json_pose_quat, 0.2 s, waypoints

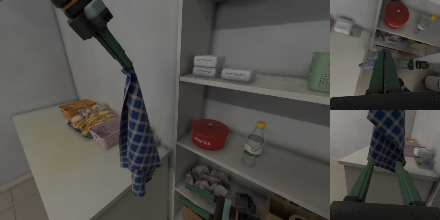R 434 -105 890, 57 82 3, 82 -57 1, 44. L 528 63 1301, 40 -47 -78, -47 -84 27, 2. Head -5 24. Camera 132 -8 1336, 91 -8 -41, -9 -100 0
{"right": {"position": [0.434, -0.105, 0.890], "rotation": [0.328, -0.615, -0.325, -0.640], "gripper": 0.044}, "left": {"position": [0.528, 0.063, 1.301], "rotation": [0.201, 0.923, -0.200, 0.260], "gripper": 0.002}, "head": [-0.087, 0.419]}

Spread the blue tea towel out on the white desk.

{"left": {"gripper": 0.005}, "head": [-0.089, 0.421]}
